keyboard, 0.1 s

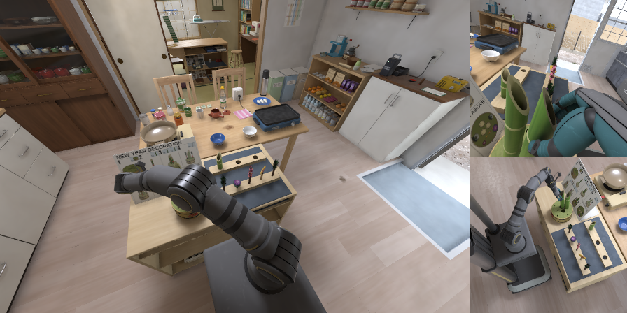R -268 602 406, -5 87 49, 99 0 11, 28, tips 13 16 104, 18 57 105, 4 56 105. Base. Camera 848, 0 73 68, 100 0 0

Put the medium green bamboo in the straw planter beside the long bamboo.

> d1 f1 s2 x15
